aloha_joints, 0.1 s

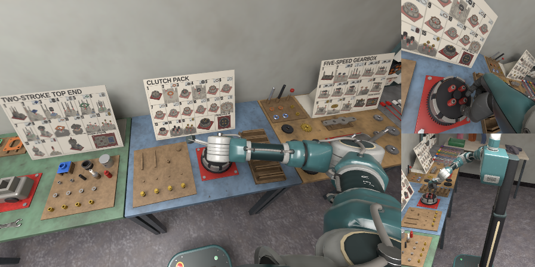R joints 49 49 -82 118 20 -93 103, 465 -169 909, -2 -3 -100, 84 -54 0, 12, tips 15 27 124, 15 65 125, 7 44 71, -10 41 63, -22 40 57. Torso joints 812. Base. Head -11 53. Camera 126 -18 1525, 59 -11 -80, -19 -98 0
[0.863, 0.847, -1.431, 2.054, 0.349, -1.617, 1.801, 0.13, 0.015, 0.027, 0.124, 0.015, 0.065, 0.125, 0.007, 0.044, 0.071, -0.010, 0.041, 0.063, -0.022, 0.040, 0.057, 0.812, 0.000, 0.000, 0.000, -0.192, 0.924]

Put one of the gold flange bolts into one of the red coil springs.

[0.881, 0.887, -1.482, 2.115, 0.316, -1.473, 1.646, 0.12, 0.015, 0.027, 0.124, 0.015, 0.065, 0.125, 0.006, 0.044, 0.072, -0.010, 0.041, 0.064, -0.021, 0.040, 0.059, 0.813, 0.000, 0.000, 0.000, -0.193, 0.924]
